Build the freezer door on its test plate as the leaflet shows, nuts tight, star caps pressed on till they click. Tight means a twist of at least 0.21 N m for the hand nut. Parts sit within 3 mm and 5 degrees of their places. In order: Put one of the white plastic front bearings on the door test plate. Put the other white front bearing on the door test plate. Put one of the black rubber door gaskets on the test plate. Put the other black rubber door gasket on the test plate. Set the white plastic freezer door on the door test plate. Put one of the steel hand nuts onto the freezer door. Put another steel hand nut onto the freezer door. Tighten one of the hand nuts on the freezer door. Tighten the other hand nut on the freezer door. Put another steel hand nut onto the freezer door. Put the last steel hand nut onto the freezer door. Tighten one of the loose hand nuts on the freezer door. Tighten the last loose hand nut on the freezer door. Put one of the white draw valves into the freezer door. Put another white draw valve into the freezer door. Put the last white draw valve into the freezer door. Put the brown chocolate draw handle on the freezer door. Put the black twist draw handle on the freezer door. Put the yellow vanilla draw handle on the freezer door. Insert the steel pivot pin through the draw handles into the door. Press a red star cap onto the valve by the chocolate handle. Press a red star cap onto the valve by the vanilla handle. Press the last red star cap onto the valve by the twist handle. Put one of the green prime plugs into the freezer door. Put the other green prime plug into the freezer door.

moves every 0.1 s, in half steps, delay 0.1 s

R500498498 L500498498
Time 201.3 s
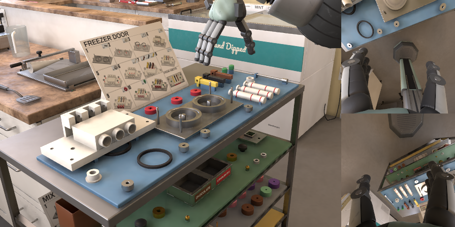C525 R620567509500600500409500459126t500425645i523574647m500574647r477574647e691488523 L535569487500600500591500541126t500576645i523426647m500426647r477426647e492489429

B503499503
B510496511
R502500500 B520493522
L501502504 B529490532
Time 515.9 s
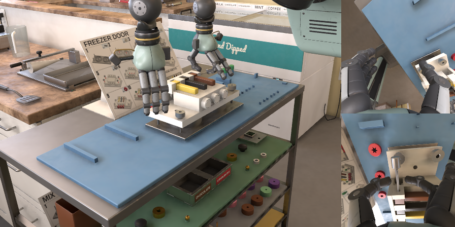C525 R527611575500600500575501433028t500476629i523602630m500522631r477602630e593511593 L484593472500600501477499597098t500559645i523442647m500443647r477442647e477495404

hold
R506500501i500501499
R517502516
R530504531e522494511
R537504543
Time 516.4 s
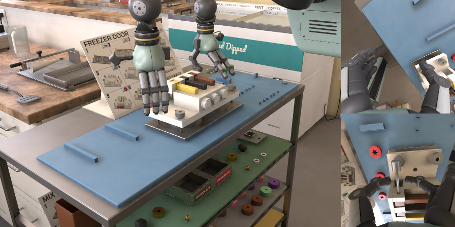C525 R530612578500600501575501433028t500476629i523603629m500522631r477602629e596510595 L484593472500600501477499597098t500559645i523442647m500443647r477442647e477495404

R536504547
R525504545
R506504538
R485502519
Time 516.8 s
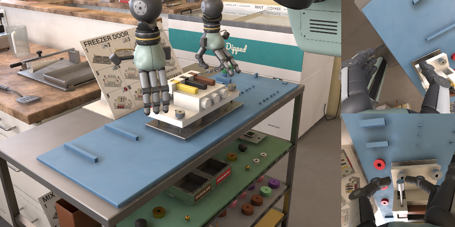C525 R535613588499600500575501433028t500476629i523603629m500522631r477603629e602510598 L485593472500600501477499597098t500559645i523442647m500443647r477442647e477495404

R472498498
R470498479
R473498467500500500500
R475500466
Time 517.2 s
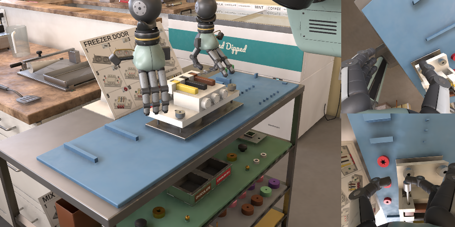C525 R528613585500600500575500434028t500476629i523603629m500522631r477603629e596511595 L484593472500600501477499597098t500559645i523442647m500443647r477442647e477495404

R476500468
R478500470
R480498473
R486498480
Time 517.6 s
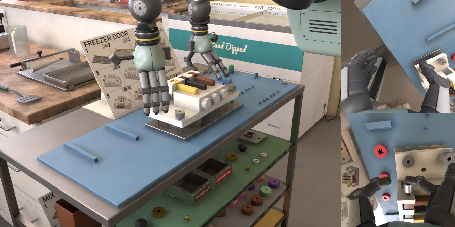C525 R523613578500600500575500434028t500476629i523603629m500522631r477603629e590512591 L484593472500600501477499597098t500559645i523442647m500443647r477442647e477495404

R493498486
hold
hold
hold
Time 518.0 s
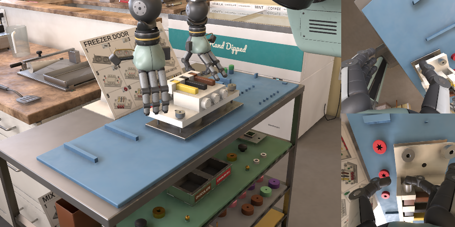C525 R522613577500600500575500434028t500476629i523603629m500522631r477603629e588512591 L485593472500600501477499597098t500559645i523442647m500443647r477442647e477495404

hold
R510486509
R521472517
R535462524
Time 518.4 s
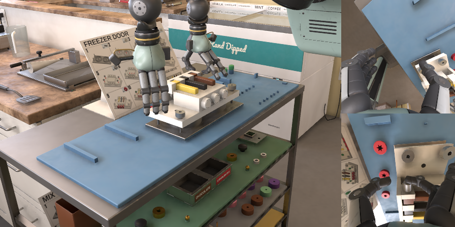C525 R523610578500600500575500434028t500476629i523603629m500522631r477603629e591510592 L484593472500600501477499597098t500559645i523442647m500443647r477442647e477495404

R549458528e541468519
R552456526e542454516
R549460519e542456514
R538470513
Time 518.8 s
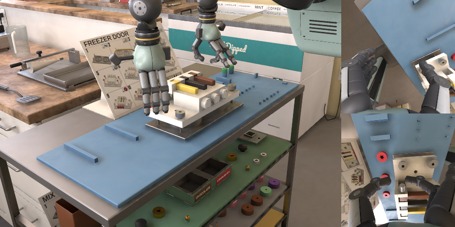C525 R533601584499600500575501434028t500476629i523603629m500522631r477603629e601501596 L485593472500600501477499597098t500559645i523442647m500443647r477442647e477495404

R525480508
R516486504
R512488503
hold
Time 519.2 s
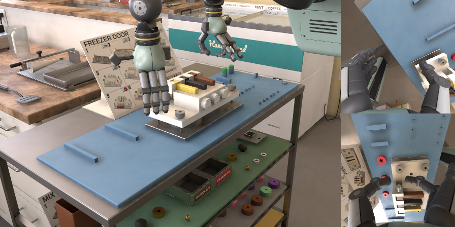C525 R537598585500600500575500434028t500476629i523603629m500522631r477603629e605499597 L484593472500600501477499597098t500559645i523442647m500443647r477442647e477495404

hold
hold
Rt500498502i500499501m500502502r500499501
Rt500489511i500492507m500513511r500492507
Rt500469518i500482513m500532517r500482513
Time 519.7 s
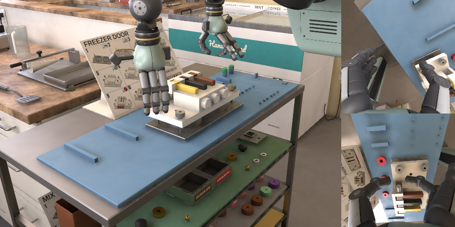C525 R537598585500600500575500434030t500475630i523602629m500523632r477602629e605499597 L485593472500600501477499597098t500559645i523442647m500443647r477442647e477495404

Rt500459514i500479514m500540513r500476515
Rt500463506i500483510m500534505r500479511
Rt500475499i500486506r500487506
Rt500486497m500510498
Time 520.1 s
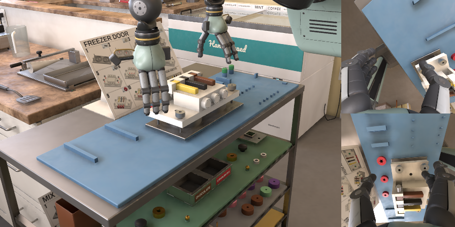C525 R537598585500600500575500434119t500431647i523579645m500568648r477576646e605499597 L485593472500600501477499597098t500559645i523442647m500443647r477442647e477495404

Rm500506499
Rt500497499
R500496502500508500500t500502499i500496500m500496499r500496500
R495490505500522500500t500507500i500493500m500491500r500492500
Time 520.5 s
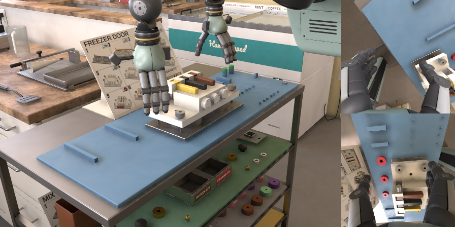C525 R537598585500600500573500432126t500426645i523572647m500572647r477573647e605499597 L485593472500600501477499597098t500559645i523442647m500443647r477442647e477495404

R488494509498544502500t500510500i500491500m500489500r500490500
R482508514496568501500t500511500i500490500m500490500r500490500e479500491
R478518517496582499500t500509500i500490500m500490500r500490500e474506490
R473518519498586500500t500507500i500490500m500489500r500490500e477524495
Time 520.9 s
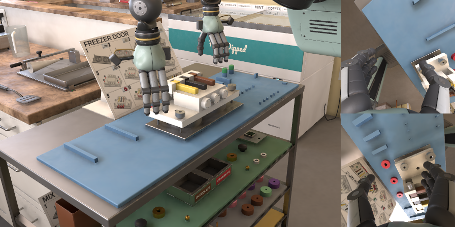C525 R533599588499600498534498406103t500438645i523560647m500558647r477560647e602500596 L485593472500600501477499597098t500559645i523442647m500443647r477442647e477495404

R474520517498588502500t500506500i500489500m500489500r500489500e477532495
R473518519498588502500t500506500i500489500m500489500r500489500
R475518519498586502500t500507499i500489500m500489500r500488500
R475520519498588502500t500508499i500489500m500488500r500488500e474524490
